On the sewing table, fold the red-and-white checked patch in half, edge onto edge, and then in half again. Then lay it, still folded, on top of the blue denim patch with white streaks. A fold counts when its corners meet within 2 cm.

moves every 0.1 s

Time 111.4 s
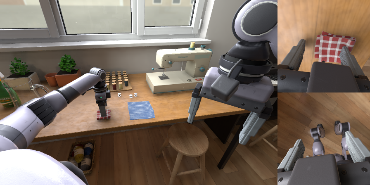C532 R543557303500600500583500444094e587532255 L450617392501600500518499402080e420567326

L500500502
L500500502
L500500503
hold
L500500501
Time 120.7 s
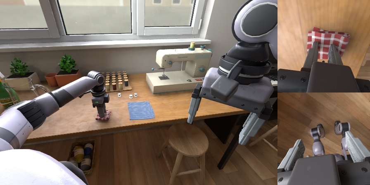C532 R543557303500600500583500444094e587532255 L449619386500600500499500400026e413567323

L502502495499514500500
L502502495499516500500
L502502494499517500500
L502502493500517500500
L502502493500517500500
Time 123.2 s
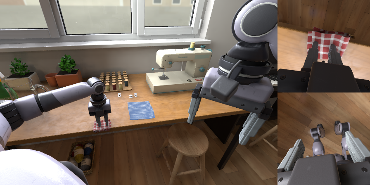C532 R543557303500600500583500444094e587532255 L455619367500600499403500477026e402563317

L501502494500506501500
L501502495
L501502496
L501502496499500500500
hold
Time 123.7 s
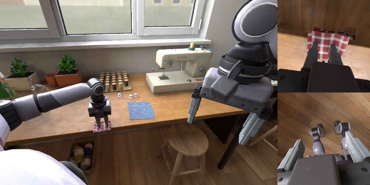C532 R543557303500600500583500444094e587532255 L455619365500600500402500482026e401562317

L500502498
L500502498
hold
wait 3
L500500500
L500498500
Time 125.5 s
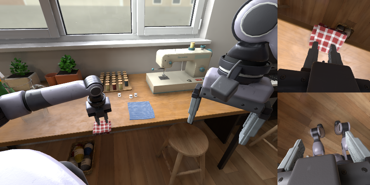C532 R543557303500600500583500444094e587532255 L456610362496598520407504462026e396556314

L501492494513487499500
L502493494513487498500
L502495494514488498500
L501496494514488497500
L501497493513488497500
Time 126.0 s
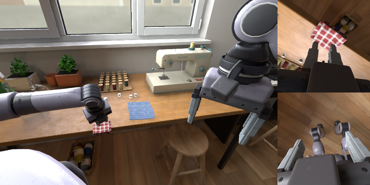C532 R543557303500600500583500444094e587532255 L457607359492590542418519445026e393553312

L501498493513488496500
L502499492514489496500
L502500492514489495500
L502501492514489494500
L502502493514490494500
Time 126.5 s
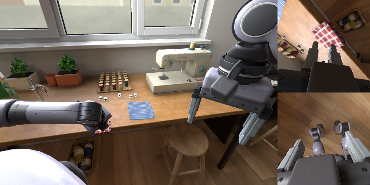C532 R543557303500600500583500444094e587532255 L457606355489578562433540437026e393555311

L502503493514491494500
L502503492514491493500
L502504492515491492500
L502504493515491492500
L502505494514492492500
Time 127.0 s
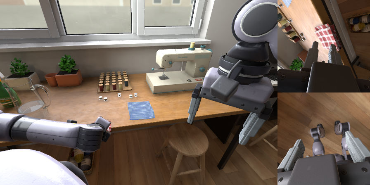C532 R543557303500600500583500444094e587532255 L459608351486561578451564441026e395564310

L502505494514493492500
L501506494515493492500
L501507495515493491500
L501508496515494490500
L501508497515495490500
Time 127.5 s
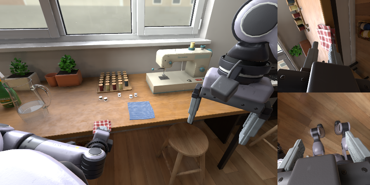C532 R543557303500600500583500444094e587532255 L459611348484541590469584456026e398575307

L501508498515495490500
L501508499515496490500
L501509500515497490500
L500509500514498491500
L500507501512498492500
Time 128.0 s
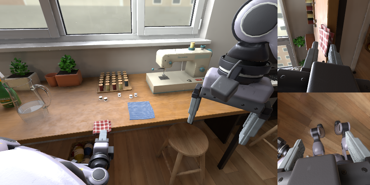C532 R543557303500600500583500444094e587532255 L460616348483519597488597479026e401584302

L500506502510498493500
L500505502509499493500e505506499
L500504502507500495500
L500503502505500496500
L500503502503500497500
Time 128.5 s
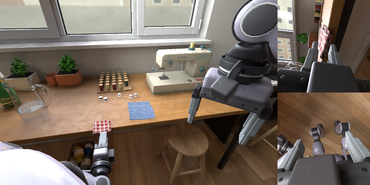C532 R543557303500600500583500444094e587532255 L460618349483506598499600494026e403587301

L499502501502500498500
hold
L500500500
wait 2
L500500500500500500516
L500501501
L500501502
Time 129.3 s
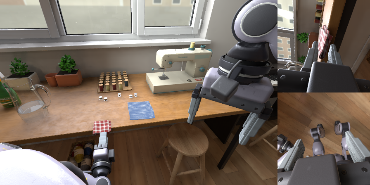C532 R543557303500600500583500444094e587532255 L460619349483504598500600496026e403588301

L500501503
L500502504
L500502505
L500502506
L500502506
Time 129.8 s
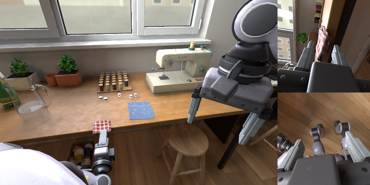C532 R543557303500600500583500444094e587532255 L460620352483504598501600496042e403588301

L500502506
L500501505
L500500505
L499500506
L499501506
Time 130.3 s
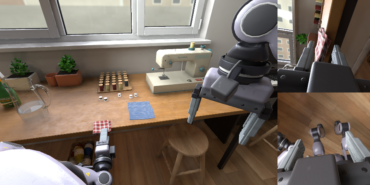C532 R543557303500600500583500444094e587532255 L459620355483504598500600496042e404587302

L499501506
L500500506
L500500506
L499500506
L499500506
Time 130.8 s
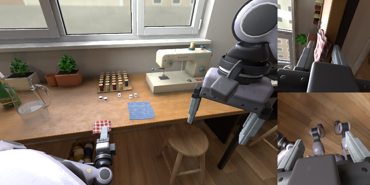C532 R543557303500600500583500444094e587532255 L459621358483504598500600496042e404587302

L499500506
L499500505
L499500504
L499500503
L500500503
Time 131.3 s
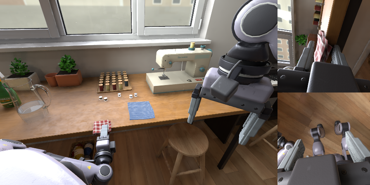C532 R543557303500600500583500444094e587532255 L459620360483504598501600496042e404586303

hold
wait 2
L500500500500500500474
hold
L500499500
hold
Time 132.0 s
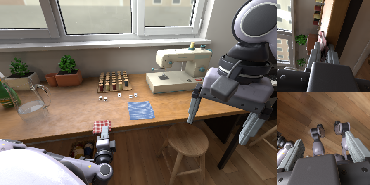C532 R543557303500600500583500444094e587532255 L459620361483504598500600496016e404586303

hold
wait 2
L500499500
hold
L500498500
hold
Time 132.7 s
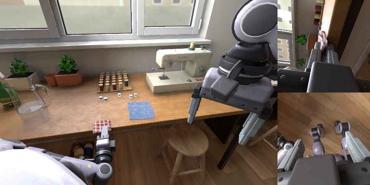C532 R543557303500600500583500444094e587532255 L459620361483504598500600496016e403586303

hold
hold
L500500500500500500497
hold
hold
L500500500500500500497
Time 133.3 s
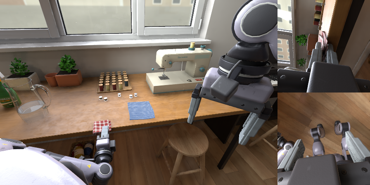C532 R543557303500600500583500444094e587532255 L459620361483504598500600496009e403586303

hold
L500500500500500500497
hold
L500500500500500500497
hold
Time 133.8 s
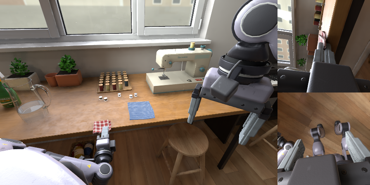C532 R543557303500600500583500444094e587532255 L459620361483504598500600496004e403586303

hold
L500500500500500500507
hold
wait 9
L500499500
L500497500
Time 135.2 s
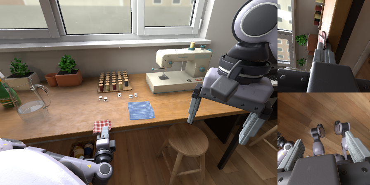C532 R543557303500600500583500444094e587532255 L459619361483504598500600496004e403586303

L500494500
L501493500
L501492501
L502490502
L503489503499500500500
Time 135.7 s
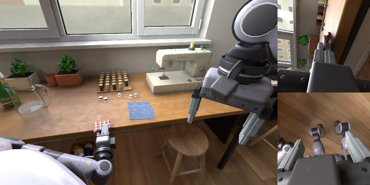C532 R543557303500600500583500444094e587532255 L459615361483505598501600495004e403584304

L505489504498500500500
L507489505497500500500
L509488507495500499500
L511488508495501499500
L513489510495501499500
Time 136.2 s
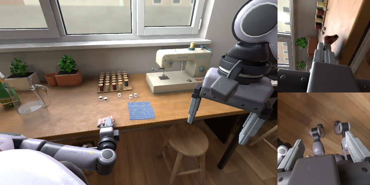C532 R543557303500600500583500444094e587532255 L464609365483512598501599488004e404583306

L514491511495501499500
L516492512494501499500
L517493513494501499500
L519495514494501499500
L520496514495501499500e516503510
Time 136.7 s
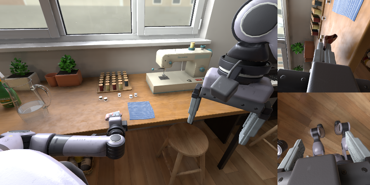C532 R543557303500600500583500444094e587532255 L472606371485521597503598479004e409584310

L521497516495501499500
L522498517494501499500
L522499517494501499500
L522500516495501499500
L522500518495500499500
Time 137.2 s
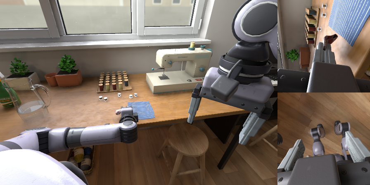C532 R543557303500600500583500444094e587532255 L483604379486531594504595470004e419586315

L524501519494500499500
L524502518494501500500
L523502517495501500500
L522502517495501499500
L521502516495501499500
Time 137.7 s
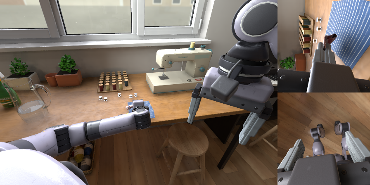C532 R543557303500600500583500444094e587532255 L496605390487541590505591460004e433587319

L518502513496501499500
L516502511497501499500
L513503510497501499500
L511502509497500500500
L509502507497500500500
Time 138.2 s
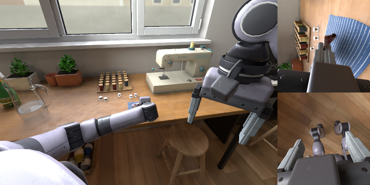C532 R543557303500600500583500444094e587532255 L503607396488546588505589454004e442587321

L507501505
L504501503
L503500502
hold
hold
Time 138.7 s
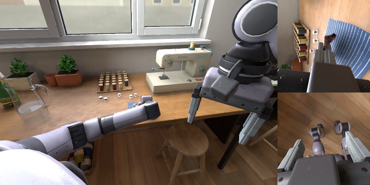C532 R543557303500600500583500444094e587532255 L505607397488547588506588454004e445586321

L500500500499500500500
hold
hold
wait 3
L500501501
L499501502
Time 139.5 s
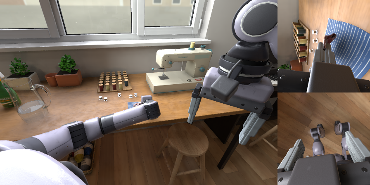C532 R543557303500600500583500444094e587532255 L505607397488548587506588453004e445586321

L499500504
L499500504
L499501504
L499502504
L499502505
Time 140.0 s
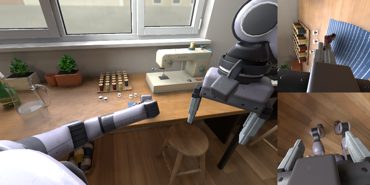C532 R543557303500600500583500444094e587532255 L505608400488547587506588453004e446586322

L499503504
L499504503
L500506501
L501506499
L501505497
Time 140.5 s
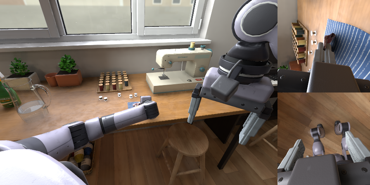C532 R543557303500600500583500444094e587532255 L505610400488548587506588453004e446586321

L501504496e498499500
L501504496
L500503496
L501504495499500500500
L501504495498500500500
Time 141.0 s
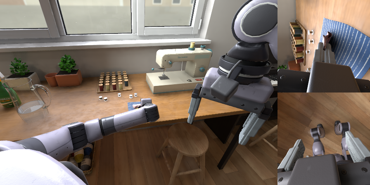C532 R543557303500600500583500444094e587532255 L505612398489548587506588453004e445587321

L501504495
L500504495
L500504495499500500500
L501505496
L501505496
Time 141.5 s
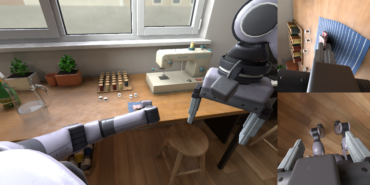C532 R543557303500600500583500444094e587532255 L505614396489550586506587451004e445588320

L501505496499500499500
L500504497
L500504498499500500500
L500504498
L501503498498500500500
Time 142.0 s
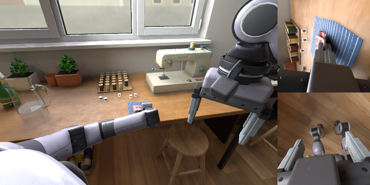C532 R543557303500600500583500444094e587532255 L505617394489551585506586449004e445589319

L501502499
L500501500
hold
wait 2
L500498500
L500497499
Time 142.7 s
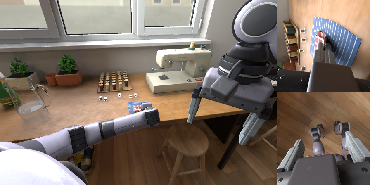C532 R543557303500600500583500444094e587532255 L506617394489552585506585448004e445589319

hold
L500499500
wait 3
L500500500500500500515
L500499500500500500513
hold
L500500500
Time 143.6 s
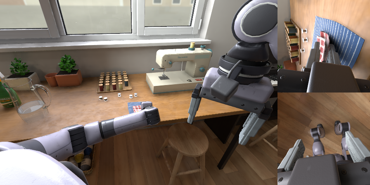C532 R543557303500600500583500444094e587532255 L506616394489552585506586449019e445588320

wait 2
L500502499
hold
L500501497
L500501496
L500501496
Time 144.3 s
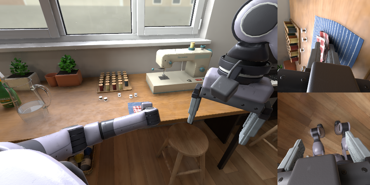C532 R543557303500600500583500444094e587532255 L506616393489552585506586449017e445589319

L501500496
L501500495
L501500494
L501500493
L501500493
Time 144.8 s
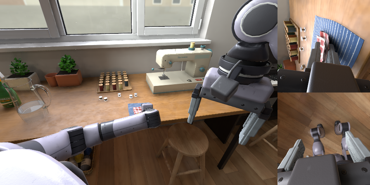C532 R543557303500600500583500444094e587532255 L506616391489552585506585448017e444589319

L501500493
L501500493
L501499493
L501499493
L501499494
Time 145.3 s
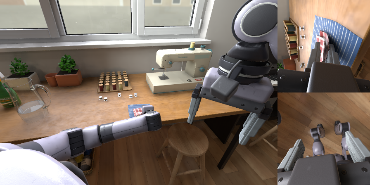C532 R543557303500600500583500444094e587532255 L507615386489552585506585448017e444590318

L501500495
L500500495
L500500496
L500500498
L501500499
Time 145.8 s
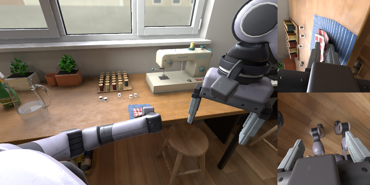C532 R543557303500600500583500444094e587532255 L507615384489552585506585448017e444591318

hold
hold
hold
L500499499
hold
L500499498
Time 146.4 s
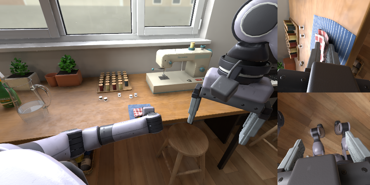C532 R543557303500600500583500444094e587532255 L507615384489552585506585448017e444591318

L500500497
L500500496
L501500495
L501499495
L501499495
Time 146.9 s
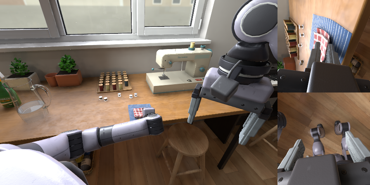C532 R543557303500600500583500444094e587532255 L507615381489552585506585448017e444591317

L500499496
L500500497
L500500498
hold
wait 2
L500500499
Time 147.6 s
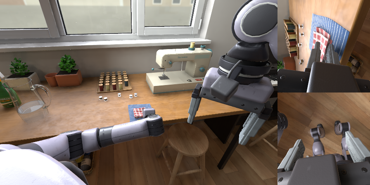C532 R543557303500600500583500444094e587532255 L507615380489552585506585448017e444592317

L501499497501501500500
L502498493502502500500
L502497491502502500500
L503497488502502500500
L503497486503503500500
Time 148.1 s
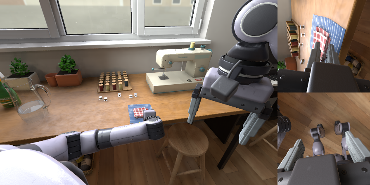C532 R543557303500600500583500444094e587532255 L508614377491550586505587450017e443592316

L503497484503504501500
L503496484504504501500
L503497485504503500500
L503497485503503500500
L503497487503503500500
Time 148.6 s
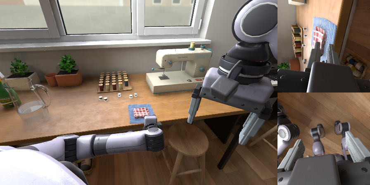C532 R543557303500600500583500444094e587532255 L510612368497544590501590456017e440594314

L502498489503503500500
L501499493
L501499496501501500500
L501499498
hold
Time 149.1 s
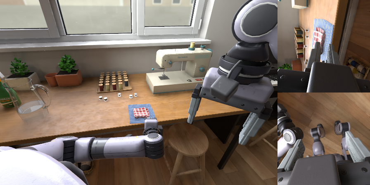C532 R543557303500600500583500444094e587532255 L511611365500541591500591459017e439595313

hold
hold
L499499499500500500540
L498497498499500500540
L497494496498500500540
L496491494497499500540
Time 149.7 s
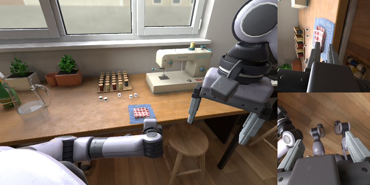C532 R543557303500600500583500444094e587532255 L510609363499543590500590457032e439594314

L494488492496499500540e499495505
L493486491495498500540
L490484491493498500537
L488482492492498500500
L485480494492498500500
